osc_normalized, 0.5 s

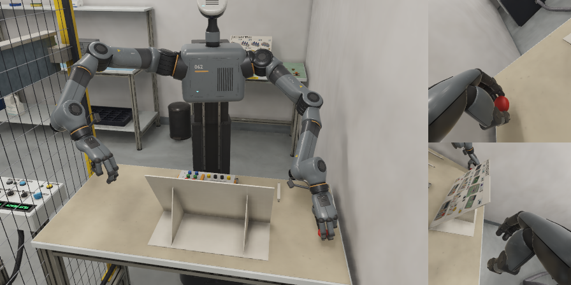R 623 -401 267, 0 0 -100, 66 75 0, 51, tips 16 13 124, 27 81 125, 6 81 125, -13 40 66. L 723 325 57, 5 18 -98, -100 0 -5, 30, tips 17 -22 123, 25 -68 125, 6 -69 124, -14 -43 57. Camera 1590 -120 863, -89 7 -45, 8 100 0

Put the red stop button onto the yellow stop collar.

[0.000, 0.000, 0.000, 0.000, 0.000, 0.000, -0.07, 0.000, 0.000, 0.000, 0.000, 0.000, 0.000, 0.000, 0.000, 0.000, 0.000, 0.000, 0.000, -0.487, -0.017, 0.045, -0.003, 0.012, 0.002, 0.69, 0.000, 0.000, 0.000, 0.000, 0.000, 0.000, 0.000, 0.000, 0.000, 0.000, 0.000, 0.000]
